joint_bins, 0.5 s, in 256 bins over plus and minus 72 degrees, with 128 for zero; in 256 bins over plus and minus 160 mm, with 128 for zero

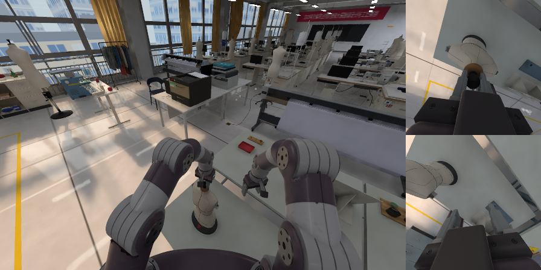R joints 8 13 32 103 0 33 -20, 405 -235 521, 0 0 -100, 22 -98 0, 68. L joints -25 35 18 88 0 39 1, 456 1 494, 0 1 -100, -42 -91 0, 28. Torso joints 987. Base. Camera 30 1 1176, 79 2 -61, 3 -100 0

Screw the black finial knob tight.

128 128 128 128 128 128 128 185 128 128 129 128 128 128 52 70 128 128 128 128
